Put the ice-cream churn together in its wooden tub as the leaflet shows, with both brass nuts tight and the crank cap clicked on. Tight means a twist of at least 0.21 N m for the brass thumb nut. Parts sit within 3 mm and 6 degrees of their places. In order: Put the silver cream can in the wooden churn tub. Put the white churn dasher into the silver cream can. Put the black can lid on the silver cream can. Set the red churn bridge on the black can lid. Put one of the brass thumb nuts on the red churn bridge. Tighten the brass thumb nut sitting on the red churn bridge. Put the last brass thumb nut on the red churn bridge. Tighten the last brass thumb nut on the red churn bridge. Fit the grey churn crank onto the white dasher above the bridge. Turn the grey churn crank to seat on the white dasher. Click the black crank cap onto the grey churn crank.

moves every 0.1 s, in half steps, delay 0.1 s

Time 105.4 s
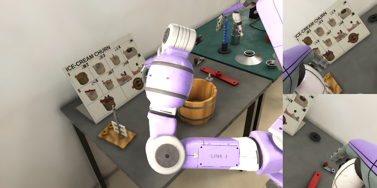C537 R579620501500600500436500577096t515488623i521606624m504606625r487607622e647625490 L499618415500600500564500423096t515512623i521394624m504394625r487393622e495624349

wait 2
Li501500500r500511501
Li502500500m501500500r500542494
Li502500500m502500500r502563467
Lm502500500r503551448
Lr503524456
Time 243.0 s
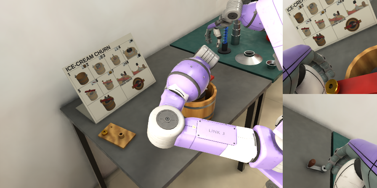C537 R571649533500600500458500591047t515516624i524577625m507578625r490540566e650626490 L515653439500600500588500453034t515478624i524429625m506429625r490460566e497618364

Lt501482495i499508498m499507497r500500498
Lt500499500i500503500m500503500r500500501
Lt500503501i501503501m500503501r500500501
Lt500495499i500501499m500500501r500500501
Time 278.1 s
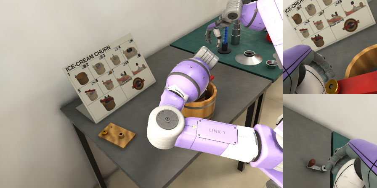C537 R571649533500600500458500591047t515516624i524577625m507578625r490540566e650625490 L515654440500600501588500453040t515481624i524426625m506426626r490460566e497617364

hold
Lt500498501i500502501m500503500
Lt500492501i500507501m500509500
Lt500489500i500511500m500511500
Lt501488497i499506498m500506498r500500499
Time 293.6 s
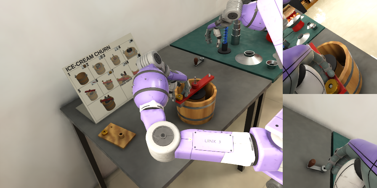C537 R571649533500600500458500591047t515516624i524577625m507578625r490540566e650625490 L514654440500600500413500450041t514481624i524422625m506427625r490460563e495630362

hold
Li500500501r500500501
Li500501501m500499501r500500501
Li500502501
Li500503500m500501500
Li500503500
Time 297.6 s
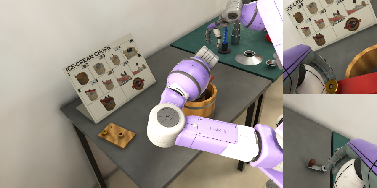C537 R571649533500600500458500591047t515516624i524577625m507578625r490540566e650625490 L515654439500600500588500453023t515472624i523435625m506431625r490460565e497615363

L500500500t504466486i498515495m499520492r500500497
Lt505464484i498515495m499522491r500500497
Lt505463483i498516494m499523490
Lt505466485m500514494r500500497
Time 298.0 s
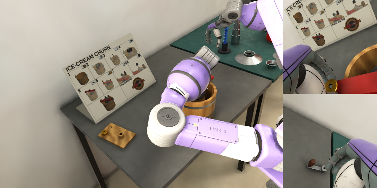C537 R571649533500600500458500591047t515516624i524577625m507578625r490540566e650625490 L515654439500600500588500453018t515470624i524436625m505437624r490459561e497615363

Lt504470487i498514495m500512495r500499497
Lt503474490i498512496m500510496
Lt503477492i498510497m500508497r500499497
Lt503480494i498508498m500507498r500499498
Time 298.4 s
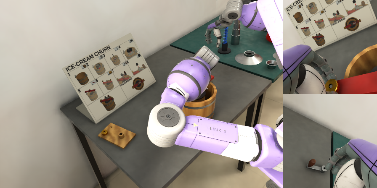C537 R571649533500600500458500591047t515516624i524577625m507578625r490540566e650625490 L515654439500600500588500453018t515470624i524436625m505437625r490459558e497615363

Lt502482494m501506498
Lt502483495i499508498m500505498r500499499
L500500500500506500500t502485496i499507498m500505499
L500500500500514500500
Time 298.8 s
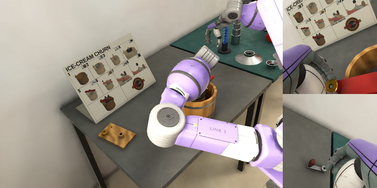C537 R571649533500600500458500591047t515516624i524577625m507578625r490540566e650625490 L515654439500600500588500453020t515470624i524435625m506436625r490457556e497615363

L500500500500526500500t502483495i499508498m500506498
L500500500500538500500m500505498e494506465
L499500501500546500500t501485495
L499500501500548500500
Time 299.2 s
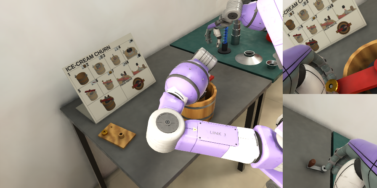C537 R571649533500600500458500591047t515516624i524577625m507578625r490540566e650625490 L515654439500600500576500434020t516470624i524435625m506436625r490457556e496617357

L499500501500548500500
L500500500500548500500
L500500500500548500500t501482494
L500500500501548499500
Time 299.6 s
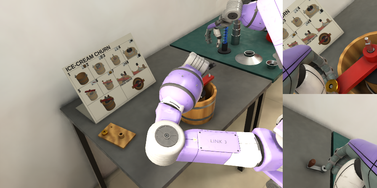C537 R571649533500600500458500591047t515516624i524577625m507578625r490540566e650625490 L515654439499600500547500412020t516471624i524435625m506436625r490457556e495621350

L499500501501546499500t501482494i498509497m500506498
L500500503500548500500e501508484
L500500503500548500500
L499500501500548500500t502481494
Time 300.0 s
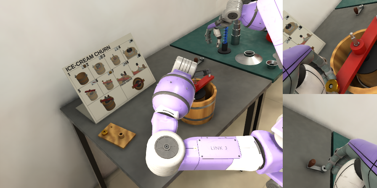C537 R571649533500600500458500591047t515516624i524577625m507578625r490540566e650625490 L515654439500600500514500401019t515471624i523436625m506436625r490457556e495624346

L499500501500548500500t502479493
L500500500500548500500i499509497m500506498
L501500501500548500500t501479493
L501500501499548499500
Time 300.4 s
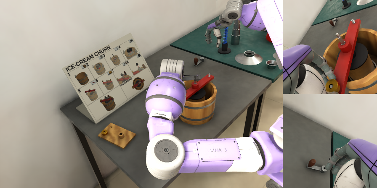C537 R571649533500600500458500591047t515516624i524577625m507578625r490540566e650625490 L515654440500600500475500403019t516471624i524435625m506436625r490457556e494627347

L500500500499548499500e498506523
L500500500500548500500
L500500500500548500500
L500500500499548501500
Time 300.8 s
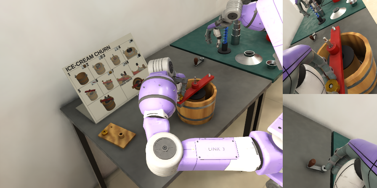C537 R571649533500600500458500591047t515516624i524577625m507578625r490540566e650625490 L514654440500600500446500416019t516470624i524435625m506436625r490457556e494628352

L501500501499548501500e502500537
L501500501500548500500
L500502500500542500500
L500502500500532500500
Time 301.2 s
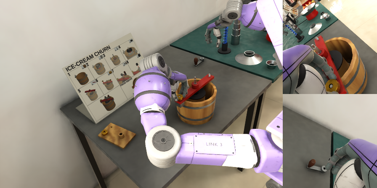C537 R571649533500600500458500591047t515516624i524577625m507578625r490540566e650625490 L514654440500600501421501439019t516470624i524435625m506436625r490457556e495629359

L500500500499522501500
Lt500480494i498510497
hold
hold
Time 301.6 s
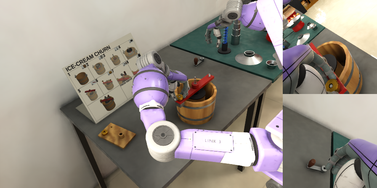C537 R571649533500600500458500591047t515516624i524577625m507578625r490540566e650625490 L514654440500600500413500450019t516470624i523435625m506436625r490457556e495629362

Lt500490497i499505499m500503499
Lt500500499i501500500m500501500
Lt500501500i500499500m500499500
Lt500501500i500499500m500498500
Lt500501500i500498500m500497500
Lt500502500i500497500m500497500
Lt500508500i500491500m500491500r500501504
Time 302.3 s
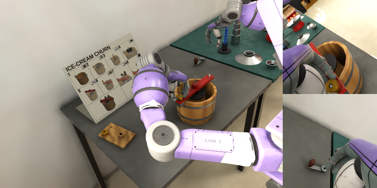C537 R571649533500600500458500591047t515516624i524577625m507578625r490540566e650625490 L514654440500600500413500450024t516473624i524432625m506434625r490457556e495629362

Lt499507500m501490500r500502506
Li500492500r500502508
Lt499502500i500495500m501495500
Li500499500r500501504
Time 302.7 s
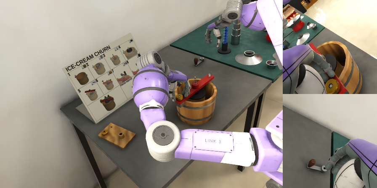C537 R571649533500600500458500591047t515516624i524577625m507578625r490540566e650625490 L514654440500600500413500450041t515480624i524422625m507424625r490459564e495629362

Li500502500m500499500
Li500504500
Lm500501500
Lm500502500
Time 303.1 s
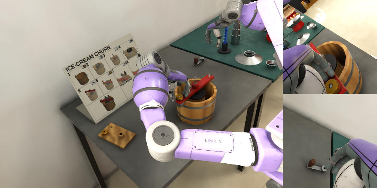C537 R571649533500600500458500591047t515516624i524577625m507578625r490540566e650625490 L514654440500600500413500450041t515480624i524424625m507423625r490460565e495629362

Li500502500m500503500
hold
L500500500500494500500
L500500500500480500500
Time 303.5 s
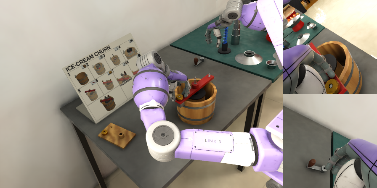C537 R571649533500600500458500591047t515516624i524577625m507578625r490540566e650625490 L514654440500600500414500449039t515480624i524427625m507426625r490460566e495629361

L500500500500464500500
L500500500500448500500e497492456
L500502500500440500500i500499500
L499500499500438500500
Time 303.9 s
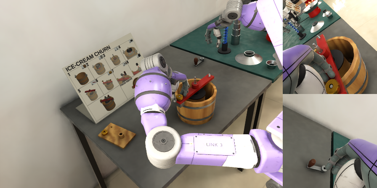C537 R571649533500600500458500591047t515516624i524577625m507578625r490540566e650625490 L514654440500600500437499422039t515480624i524427625m507426625r490460566e494628353

L499500499500436500500
L501500499501436499500e503484464
L503500500501436499500
L500500500500436500500
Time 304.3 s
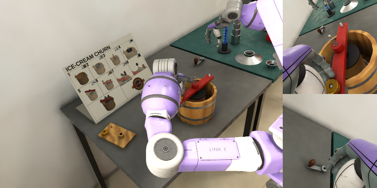C537 R571649533500600500458500591047t515516624i524577625m507578625r490540566e650625490 L514654439500600500479500402039t515480624i524426625m507426625r490460566e495625346

L500502500500436500500
L500502500500436500500
L501500499500436500500
L501500501500436500500e502476521
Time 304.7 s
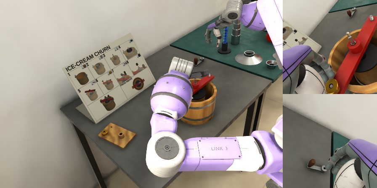C537 R571649533500600500458500591047t515516624i524577625m507578625r490540566e650625490 L515654439500600500531500405039t515480624i524426625m507426625r490460566e495623347

L501500501500434500500
L500498500500436500500
L501500499500436500500
L503500500500434500500e509472552
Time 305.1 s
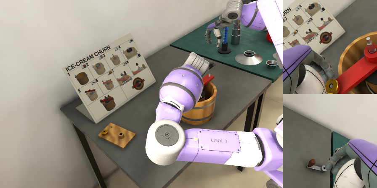C537 R571649533500600500458500591047t515516624i524577625m507578625r490540566e650625490 L515654439500600500572500430039t515480624i524426625m507426625r490460566e496618354

L503500500499444501500
L500498500499456501500
L500500500500472500500
L500502500500488500500
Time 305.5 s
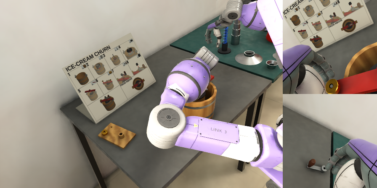C537 R571649533500600500458500591047t515516624i524577625m507578625r490540566e650625490 L515654439500600500588500453039t515480624i524426625m507426625r490460566e498614362

hold
L500500500
hold
Lt500495500i500505500m500505500
Lt500489500i500511500m500511500
Lt500495499i500502499m500502499
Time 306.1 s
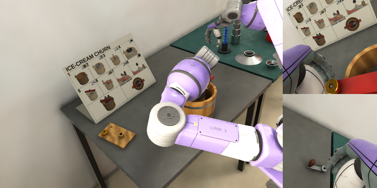C537 R571649533500600500458500591047t515516624i524577625m507578625r490540566e650625490 L515654439500600500588500453034t515478624i524429625m507428625r490460566e498614363

Lt502481495i499509498m499508497r500499498
Lt501485496i499505498r500500497
Lt501486496i499506499r500500497
Lt501485496i499508498m500505499r500500497
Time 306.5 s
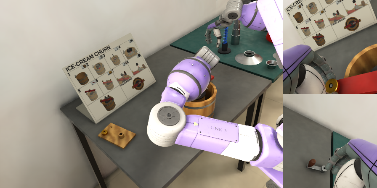C537 R571649533500600500458500591047t515516624i524577625m507578625r490540566e650625490 L515654439500600500588500453020t515470623i523434625m506435623r490460563e498614363

Lt502483495i499509498m500506499r500499498
Lt502482495
Lt502480494i499510498m500507498r500499499
Lt502479493i499511497m500508497
Lt502477492i498512497m500509497r500499499
Lt502476491r500500498
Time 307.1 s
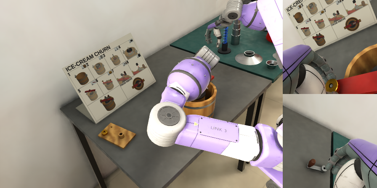C537 R571649533500600500458500591047t515516624i524577625m507578625r490540566e650625490 L515654439500600500588500453019t515470624i523435625m506436624r490458559e498614363

Li498513496m500510496r500500498
Lt503474490
Lt503473490i498514496r500499498
hold
Lt503475490i498513496r500499498
Lt502476491i498512496m499509496
L499502501500504500500t502479492i499511496m499508497
L499502501500514500500t502480493i499511497m500507497
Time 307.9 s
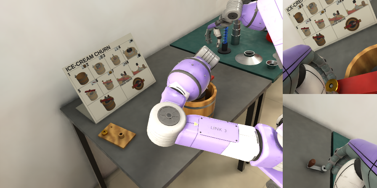C537 R571649533500600500458500591047t515516624i524577625m507578625r490540566e650625490 L515654439500600500588500452019t515470624i524435625m506437624r490457556e498614363

L499500501500528500500i499510497
L499500501500540500500t502478492i498510497m500507497
L499502501500546500500
L500502503500548500500
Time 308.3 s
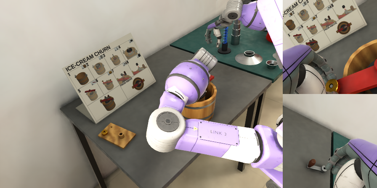C537 R571649533500600500458500591047t515516624i524577625m507578625r490540566e650625490 L515654439500600500575500434019t515470624i524435625m506437624r490457556e496617356

L500502503501548499500e497510462
L499500501501548499500t502477491i498511496m500508497
L499500501500550500500t502476491
L500500503500550500500i499512496
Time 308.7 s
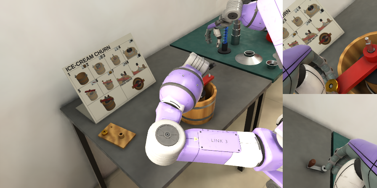C537 R571649533500600500458500591047t515516624i524577625m507578625r490540566e650625490 L515654439500600500549500413019t516470624i523435625m506437624r490457556e495620349

L500500503500550500500t502475491i499513496m500509497
L500500503501548499500t502474490
L500500503501550499500t501474490
L503500503500548500500t500475491
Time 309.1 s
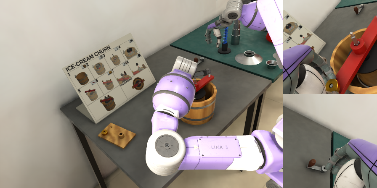C537 R571649533500600500458500591047t515516624i524577625m507578625r490540566e650625490 L514654439500600500515500401019t517470624i524435625m506437624r490457556e495623345

L503500503500548500500t499476491m500507497
L503500503499550499500
L503500503499550499500t497476491i498512496
L503500503500552500500e498506514
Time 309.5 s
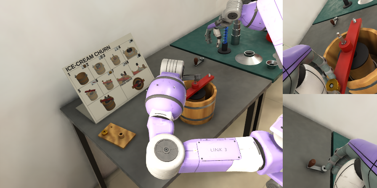C537 R571649533500600500458500591047t515516624i524577625m507578625r490540566e650625490 L514654440500600500480499402019t519470624i524435625m505438624r490457556e494626347

L504500501501550499500t495477492m501505498
L506500503500550500500
L507500501499552499500
L508500500499552499500t496477491i499515496
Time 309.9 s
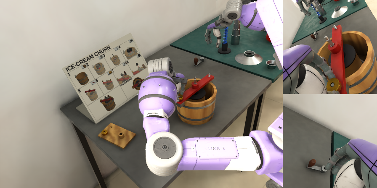C537 R571649533500600500458500591047t515516624i524577625m507578625r490540566e650625490 L513654440499600500448500415018t518470624i522433625m506440623r490457556e494628352

L508500500499552499500
L507500498500550500500e502502540
L507500498500544500500t500479493m500501500
L507500495497536500500t503481494i499517495m500502500
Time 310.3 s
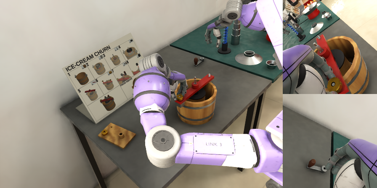C537 R571649533500600500458500591047t515516624i524577625m507578625r490540566e650625490 L514654441500600501421501438013t510466622i523434625m506442622r490457556e495629359

L507500495497524500500t505483495m500500501
Lt504485496i500513497m500499501
Lt503487496i500511497m500497501
Lt503489497i500510497m500496501
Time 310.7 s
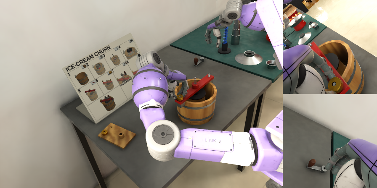C537 R571649533500600500458500591047t515516624i524577625m507578625r490540566e650625490 L514654441500600501414500449014t512467623i523433626m506442623r490457556e495629362

Lt503492498i500509498m501495502
Lt502496499i500505499m500499500
Lt500499500i499500500m500503499
Lt500500499i500499500m499503499
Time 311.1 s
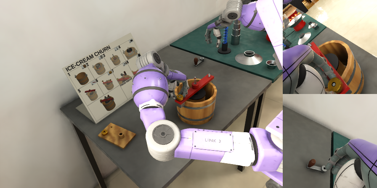C537 R571649533500600500458500591047t515516624i524577625m507578625r490540566e650625490 L514654440500600501414500449017t512468624i524433626m506438624r490457556e495629362

Lt501500500i500498500m500501499
Lt501501500i500498500m500499500
Lt501502500i500497500m500498499
Lt503509500i500491499m500489500r500501504
Lt504512500i500490499m501486500r500502506
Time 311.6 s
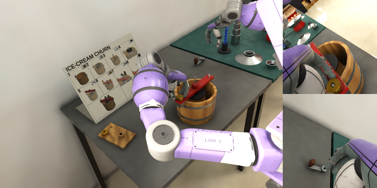C537 R571649533500600500458500591047t515516624i524577625m507578625r490540566e650625490 L514654440500600500414500450022t511471624i523430626m506437624r490457556e495629362

Lt503509500m501489501r500503507
Lt502503500i501500500m500496501r500501505
Lt501500501i500504501m500500501r500500504
hold
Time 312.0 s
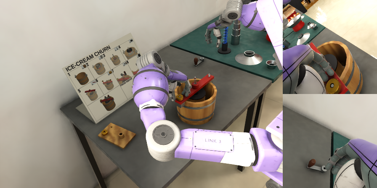C537 R571649533500600500458500591047t515516624i524577625m507578625r490540566e650625490 L514654440500600500414500450042t515481624i524422625m506425625r490460564e495629362

Li500503500
hold
hold
hold
L500500500500490500500
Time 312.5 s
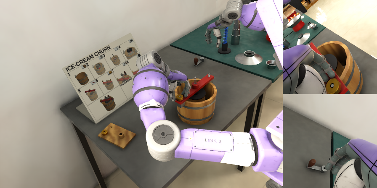C537 R571649533500600500458500591047t515516624i524577625m507578625r490540566e650625490 L515654440500600500414500449039t515481625i524426625m506426625r490459566e495629362

L500500500500478500500
L499500499500466500500e497492470
L499500499500456500500
L500500500500450500500
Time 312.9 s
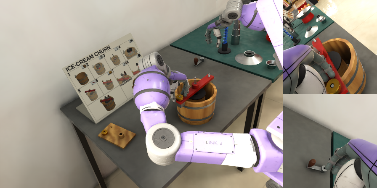C537 R571649533500600500458500591047t515516624i524577625m507578625r490540566e650625490 L514654440500600500428500431039t515481625i524426625m506426625r490459566e494628356

L501500499500452500500
L501500499500462500500
L500500500500472500500
L500500500501484501500
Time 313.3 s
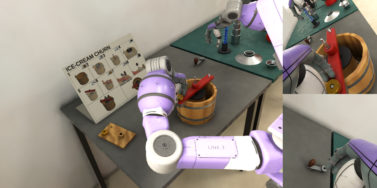C537 R571649533500600500458500591047t515516624i524577625m507578625r490540566e650625490 L514654440500600499452499412039t515481625i524426625m506426625r490459566e494627350

hold
hold
L500500497t500497500i500502500m500502500
Lt500491500i500508500m500508500
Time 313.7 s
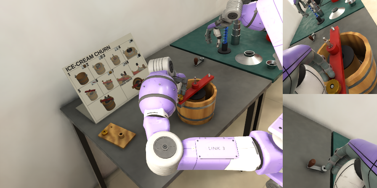C537 R571649533500600500458500591047t515516624i524577625m507578625r490540566e650625490 L514654439499600500453500412038t515480625i524427625m506426625r490459566e494627349

L500500497t500488500i500511500m500512500
Lt500488500i500512500m500512500
Lt500495498i499502499m500501499
Lt502480492i498509496m499506496r500500498
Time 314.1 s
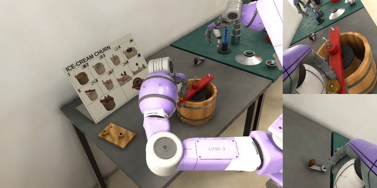C537 R571649533500600500458500591047t515516624i524577625m507578625r490540566e650625490 L515654439499600500453500412021t515472625i524435626m506436626r490459566e494627349

Lt504466484i497516494m499513493r500500497
Lt503472488i498514495m499511495
Lt503472489i498516495m500512495r500500497
Lr500500497
